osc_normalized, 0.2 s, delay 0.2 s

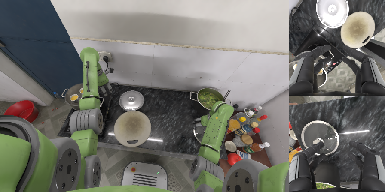R 425 -343 885, 0 1 -100, 9 100 1, 66, tips 18 -41 147, 18 40 147, -18 41 147, -18 -41 147. L 523 306 1061, -5 -6 -100, -69 -72 8, 31, tips 18 24 147, 18 -24 147, -18 -23 146, -18 24 147. Base. Camera 104 9 1672, 55 7 -83, 12 -99 0

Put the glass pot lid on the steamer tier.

[-0.001, -0.142, -0.075, 0.000, 0.000, 0.000, -0.05, 0.000, 0.000, 0.000, 0.000, 0.000, 0.000, 0.000, 0.000, 0.000, 0.000, 0.000, 0.000, 0.000, 0.000, 0.000, 0.000, 0.000, 0.000, 0.50, 0.000, 0.000, 0.000, 0.000, 0.000, 0.000, 0.000, 0.000, 0.000, 0.000, 0.000, 0.000, 0.000, 0.000, 0.000]
